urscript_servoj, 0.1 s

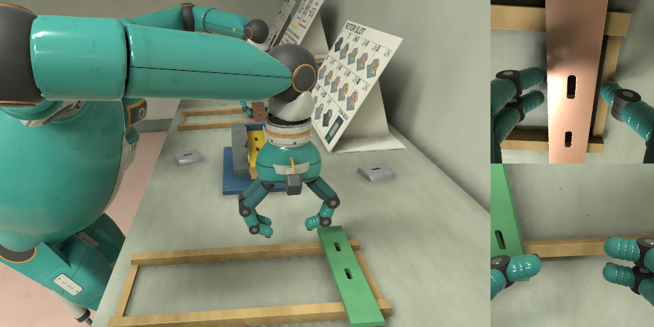R joints -37 113 54 100 -73 78 25, 423 -469 57, 0 0 -100, -99 11 0, 48, tips 0 -33 129, 12 32 131, -12 32 131. L joints 105 73 -78 105 -85 84 50, 505 228 25, 0 0 -100, 99 -11 0, 49, tips 0 33 146, 12 -32 146, -12 -33 147. Torso joints 402. Base. Camera 305 -941 401, 11 90 -43, 99 -15 -5
servoj([-0.6387, 1.9675, 0.9406, 1.7403, -1.2782, 1.3674, 0.4364]) # right
rq_move(158) # right
set_thumb([0.000, -0.033, 0.129]) # right
set_index([0.012, 0.032, 0.131]) # right
set_middle([-0.012, 0.032, 0.131]) # right
servoj([1.8282, 1.2658, -1.3548, 1.8327, -1.4749, 1.4577, 0.8691]) # left
rq_move(156) # left
set_thumb([0.000, 0.033, 0.146]) # left
set_index([0.012, -0.032, 0.146]) # left
set_middle([-0.012, -0.033, 0.147]) # left
set_torso([0.402])
set_base([0.000, 0.000, 0.0000])

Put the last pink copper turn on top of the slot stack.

servoj([-0.6388, 1.9682, 0.9405, 1.7408, -1.2783, 1.3673, 0.4374]) # right
rq_move(177) # left
set_thumb([0.000, 0.030, 0.145]) # left
set_index([0.012, -0.030, 0.146]) # left
set_middle([-0.012, -0.030, 0.146]) # left
set_base([0.000, 0.000, -0.0002])
